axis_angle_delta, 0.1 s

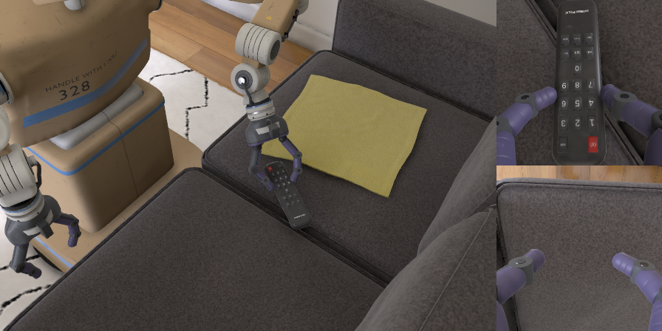R 398 -337 137, 0 0 -100, 0 100 0, 62, tips 0 -40 146, 0 39 147. L 577 109 49, 57 -27 -78, -50 -86 -6, 38, tips 0 27 145, 0 -28 146. Camera 972 -488 942, -41 50 -76, 78 62 -1

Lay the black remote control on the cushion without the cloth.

right position: 0.0 0.0 0.0; gripper: 6.2; thumb: 0.0 0.0 0.0; index: 0.0 0.0 0.0
left position: 0.1 -0.3 1.5; rotation: 0.68 0.59 0.43 0.1; gripper: 2.3; thumb: 0.0 -2.7 -1.1; index: 0.0 3.8 -1.8
